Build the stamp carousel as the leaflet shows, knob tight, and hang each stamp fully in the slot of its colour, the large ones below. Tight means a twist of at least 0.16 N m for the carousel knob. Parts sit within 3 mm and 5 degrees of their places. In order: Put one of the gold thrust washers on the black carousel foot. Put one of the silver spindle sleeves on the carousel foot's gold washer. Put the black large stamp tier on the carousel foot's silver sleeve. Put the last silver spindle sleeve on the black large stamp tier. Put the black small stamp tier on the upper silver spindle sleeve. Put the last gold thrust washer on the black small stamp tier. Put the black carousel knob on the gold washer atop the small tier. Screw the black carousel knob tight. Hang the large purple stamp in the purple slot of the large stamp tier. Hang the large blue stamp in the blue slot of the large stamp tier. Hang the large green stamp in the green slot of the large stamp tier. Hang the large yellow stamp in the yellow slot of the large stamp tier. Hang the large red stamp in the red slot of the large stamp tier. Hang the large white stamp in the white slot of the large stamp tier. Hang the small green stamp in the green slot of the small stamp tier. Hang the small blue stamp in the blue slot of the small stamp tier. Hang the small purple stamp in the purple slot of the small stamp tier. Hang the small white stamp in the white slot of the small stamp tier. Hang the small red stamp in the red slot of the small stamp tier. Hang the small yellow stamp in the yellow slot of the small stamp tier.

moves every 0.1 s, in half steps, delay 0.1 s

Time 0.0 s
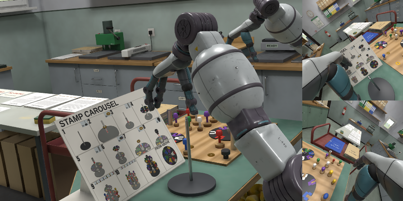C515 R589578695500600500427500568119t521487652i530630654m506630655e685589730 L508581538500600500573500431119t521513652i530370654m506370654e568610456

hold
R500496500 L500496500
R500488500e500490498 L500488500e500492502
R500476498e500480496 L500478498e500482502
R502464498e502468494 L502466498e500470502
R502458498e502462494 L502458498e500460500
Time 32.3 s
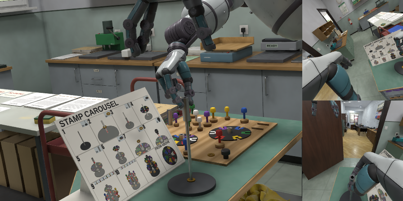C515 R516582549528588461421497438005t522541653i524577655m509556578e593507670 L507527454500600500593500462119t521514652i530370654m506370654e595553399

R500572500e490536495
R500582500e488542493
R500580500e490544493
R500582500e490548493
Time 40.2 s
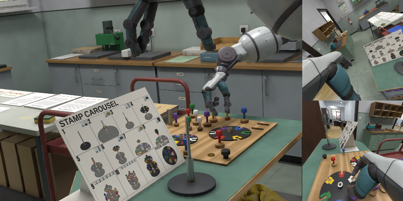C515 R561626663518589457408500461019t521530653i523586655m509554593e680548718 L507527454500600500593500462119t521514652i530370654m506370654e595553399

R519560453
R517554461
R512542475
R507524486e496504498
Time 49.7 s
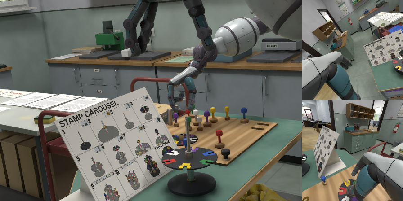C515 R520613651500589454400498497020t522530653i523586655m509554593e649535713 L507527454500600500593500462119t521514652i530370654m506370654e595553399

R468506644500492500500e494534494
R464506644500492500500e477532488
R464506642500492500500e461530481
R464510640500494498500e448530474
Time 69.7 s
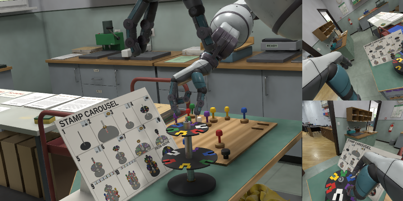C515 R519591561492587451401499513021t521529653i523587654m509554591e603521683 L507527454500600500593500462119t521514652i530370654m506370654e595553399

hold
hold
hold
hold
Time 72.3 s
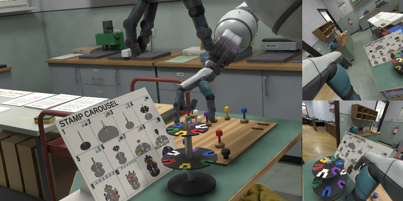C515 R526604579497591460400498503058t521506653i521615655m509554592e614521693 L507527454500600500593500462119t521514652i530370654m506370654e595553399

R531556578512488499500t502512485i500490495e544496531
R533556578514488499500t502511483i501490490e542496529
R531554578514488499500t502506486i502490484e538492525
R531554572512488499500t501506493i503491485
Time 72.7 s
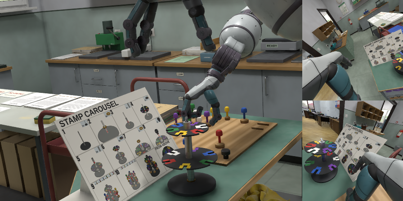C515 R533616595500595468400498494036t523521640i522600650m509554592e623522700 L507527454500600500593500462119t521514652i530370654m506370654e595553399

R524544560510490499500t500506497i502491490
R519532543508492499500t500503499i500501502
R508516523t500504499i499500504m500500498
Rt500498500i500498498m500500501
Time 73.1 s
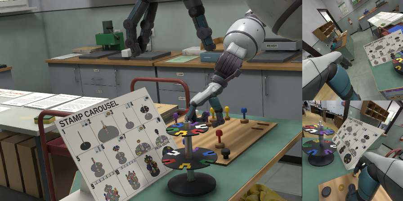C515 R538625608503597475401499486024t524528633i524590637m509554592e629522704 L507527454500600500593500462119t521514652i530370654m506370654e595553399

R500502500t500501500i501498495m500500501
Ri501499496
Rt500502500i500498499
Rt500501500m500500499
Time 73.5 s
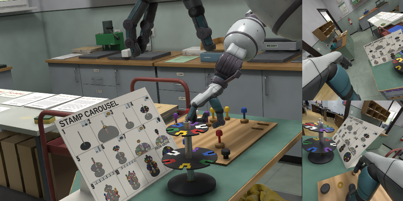C515 R539626609503597476401500486023t524529633i525590635m509554593e629521704 L507527454500600500593500462119t521514652i530370654m506370654e595553399

R500514494i500499500m499500500
R503540480i500499500m499500500
R504566468t500503499i500497499m500500498e475558486
R505580462t500499500i500499500m501500500e471572480
R505578464t500500501
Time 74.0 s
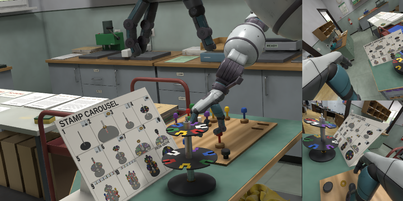C515 R539633605503597476401500486021t524530633i525587635m508554593e627528703 L507527454500600500593500462119t521514652i530370654m506370654e595553399

R504566472t500499501m500500501
R503546486
R502528496
R500516500
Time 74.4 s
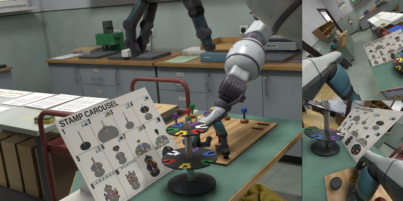C515 R540646600504597476401500486021t524530634i525587635m509554593e623540700 L507527454500600500593500462119t521514652i530370654m506370654e595553399

R500512500
hold
Rt500499501
Ri500500501
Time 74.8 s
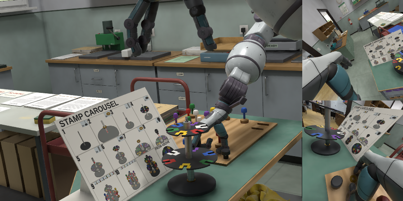C515 R540647600503597476401500486020t524530633i525587635m508554593e623541700 L508527454500600500593500462119t521514652i530370654m506370654e595553399

R500508500t500503501i500497501
R500504500t500504501i501496501
R500502500i501495501
R500502500t500504500i501495500
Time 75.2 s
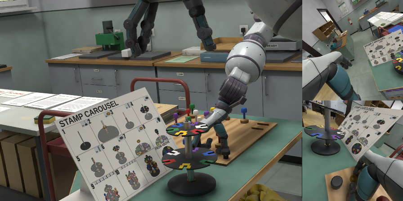C515 R540647600503597476401500486017t524532633i526584635m508554593e623541700 L507527454500600500593500462119t521514652i530370654m506370654e595553399

Ri500495500
Ri500495500
Rt499502500i500495500
Rt500503500i501495500
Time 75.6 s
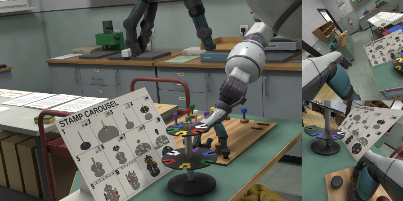C515 R540647600503597476401500486011t525535633i526578635m508554593e624542700 L507527454500600500593500462119t521514652i530370654m506370654e595553399

Rt500503500i501495500
Rt500499501i500499500
Rt500501499i500498498m500500499
Rt500502499i500497498m500499496
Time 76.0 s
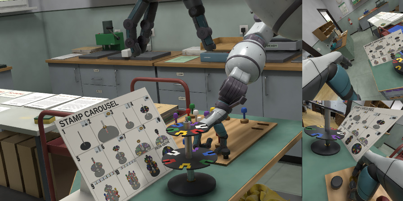C515 R540647600503597476401500486009t525536633i527576636m508554593e624542700 L507527454500600500593500462119t521514652i530370654m506370654e595553399

R500498500
R500490500t500503499i501496498m500500496e496484500
R500482500i501496499m500500496e496480500
R500478500t500502499i501497499m500500496
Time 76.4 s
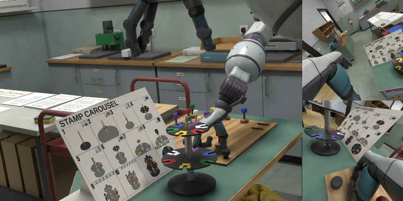C515 R540646600503597476401500486008t525536633i527576635m508554588e623541700 L507527454500600500593500462119t521514652i530370654m506370654e595553399

R502470500i500497499m500500497
R500452500
R498430498m500501500
R495410490e496428500
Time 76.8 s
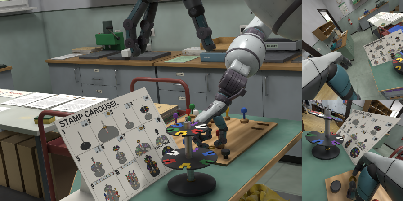C515 R540638600503597476401499486008t525536633i526576636m509554585e624536701 L507527454500600500593500462119t521514652i530370654m506370654e595553399

R490396475500502498500e485420491
R479390458500506498500e471424478
R472398442500512498500e458440467
R461402425502514500500e443446454
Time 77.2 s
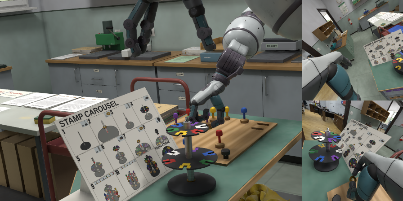C515 R537617594502597475401500489009t525536633i526576636m508555585e622522700 L507527454500600500593500462119t521514652i530370654m506370654e595553399

R458416413502514500500i501496498m500500499e430454441
R453422404500514500500t500504499i501495498m500500498e423458428
R451432400500516500500m500500497e421464420
R449438396500518500500e420470410
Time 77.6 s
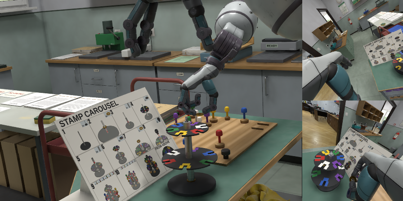C515 R528600576500597475400500500009t525536633i527575636m509555584e609512688 L507527454500600499593499462119t521514652i530370654m506370654e595553399

R453450404500518500500m500500498e426476409
R461466421500514500500e441482422
R475478450500510502500e463492449
R490490477
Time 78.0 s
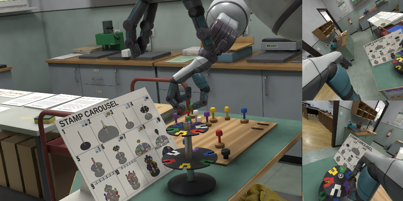C515 R519591558498597476401501511009t525536634i527575636m509555581e594507671 L507527454500600500593499462119t521514652i530370654m506370654e595553399

Rt499504498
Rt499503499i500497499m500500501
Rm500500502
R497500490m500500503
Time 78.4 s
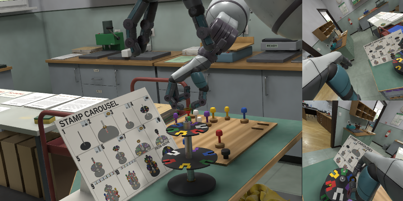C515 R518590557497597476401500512009t524536634i526575636m509555582e592506668 L507527454500600500593500462119t521514652i530370654m506370654e595553399

R492498471
R491500459
R491508459
R494516472e482506473
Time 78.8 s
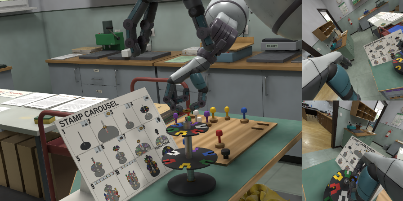C515 R517590551497597476401500512009t524536634i526575636m509555584e590507665 L507527454500600500593500462119t521514652i530370654m506370654e595553399

R497520486
R500522498
R500524502
R500518500
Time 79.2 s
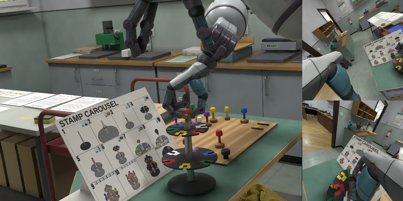C515 R516594548497597476401500512009t524536634i526575636m509555584e587509661 L507527454500600500593500462119t521514652i530370654m506370654e595553399

R500508500
R500502500
hold
hold
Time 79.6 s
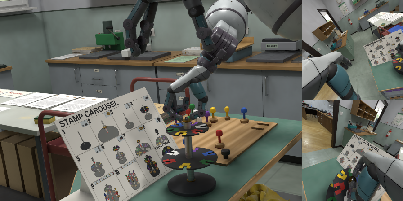C515 R516596548497597476401500512009t524536634i526575636m509555584e587511661 L507527454500600500593500462119t521514652i530370654m506370654e595553399

R500502498t500501499i500499499
R500504498t499500500i500499500
R500504498t500499500i500501500
hold
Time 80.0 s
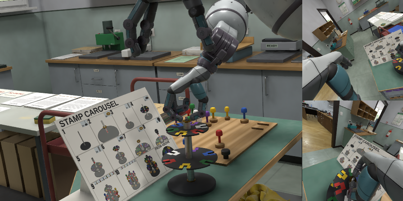C515 R516597548497597476401500512009t524536634i526575636m509555584e587511661 L507527454500600500593500462119t521514652i530370654m506370654e595553399

Rt501498500i500502500
Rt500496500i499507500m500500504
Rt500493500i499510499m500500506
R502498504t500493501i499509499m500500507
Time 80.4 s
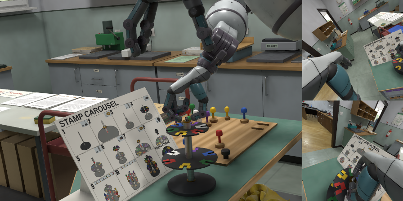C515 R516597548497597476401500512014t524533634i526580636m509555586e587512661 L507527454500600500593500462119t521514652i530370654m506370654e595553399

R502488522t500497500
R505476542t500501500m500500503e524478532
R506470555t500502499e533472542
R508470553e533474540
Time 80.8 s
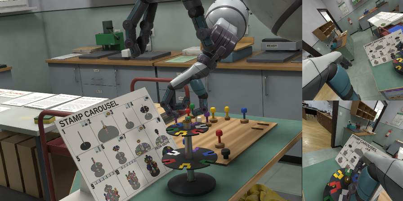C515 R517594553497597476401500512022t524529634i525587635m509555592e589510664 L507527454500600500593500462119t521514652i530370654m506370654e595553399

R506482534e520486523
Re507496509
hold
hold
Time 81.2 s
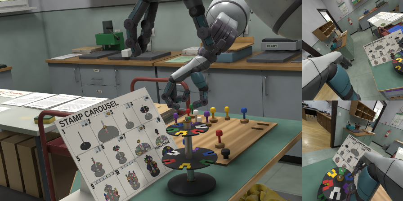C515 R518591559497597476401500512021t524529633i525587635m508555593e594507670 L507527454500600500593500462119t521514652i530370654m506370654e595553399

hold
hold
Rt500499501i500502502m500500501
Rt501493510i500510512m499501514
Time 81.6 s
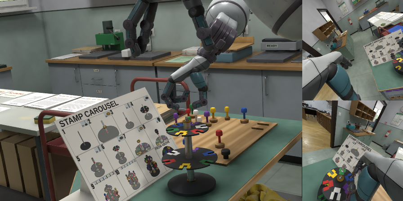C515 R518591559497597476401500512021t524529633i525587635m508555593e594506670 L507527454500600500593500462119t521514652i530370654m506370654e595553399

Rt501479519i501526519m498514539
Rt500467518i505536516m499550557
Rt499469510i508530506m501566547
Rt498478501i507515500m502555522
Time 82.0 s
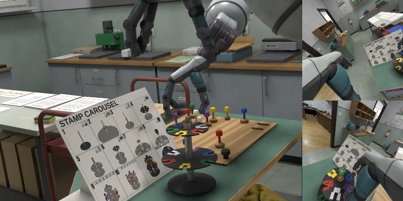C515 R518591559497597476401500512077t524504653i528620655m506581644e594506670 L507527454500600500593500462119t521514652i530370654m506370654e595553399

Rt498490499i504505499m502529503
Rt498494499i502504499m501516500
Rm501509500
Rt499503501i501500500m501500500
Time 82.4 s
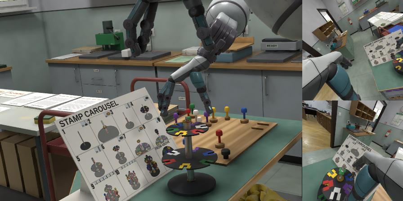C515 R518591559497597476401500512119t522487652i533629654m509627655e594506670 L507527454500600500593500462119t521514652i530370654m506370654e595553399

R509498511502494500500t500507501i500495500m500492499
R522498526506486500500t500510501i500491501m500489500
R541502545510476503500t500511500i500490500m500489500
R558510560512466503500t500511500i500490500m500489500e552484556
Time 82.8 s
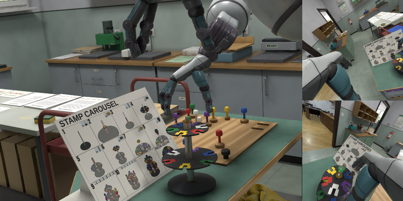C515 R521590562498598478400499506105t522496653i534622655m509620654e596506672 L507527454500600500593500462119t521514652i530370654m506370654e595553399

R567524569514462503500t499511500i500490500m500489500e562484564
R567534571514460501500t500511500i500490500m500489500e562488561
R565552567514462501500t500511500i500489500m500489500e556502554
R562562564514464501500t500511500i500489500m500488500e553508550
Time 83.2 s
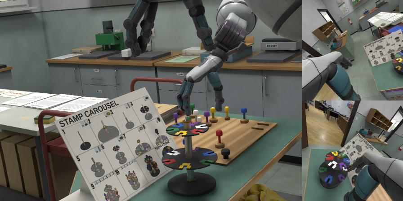C515 R534596576500599488402497479078t521509653i534609655m509606654e607503685 L507527454500600500593500462119t521514652i530370654m506370654e595554399

R560574562514466501500t500510500i500489500m500488500e549518548
R558582560512468501500t500509500i500489500m500489500e541524539
R549576550510472501500t500509500i500490500m500495500
R538560537508478501500t500502500i500495500m500497500
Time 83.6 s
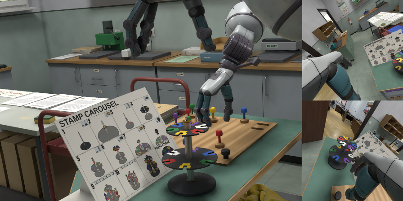C515 R546611589500600497410498456053t521521653i534595655m509592654e617507694 L507527454500600500593500462119t521514652i530370654m506370654e595554399

R521536521t500502500i500496500
R507516509502496498500t500499500i500499500
R500502500t500504499i500497499m500497499
Rt500501500i500499500m500499500
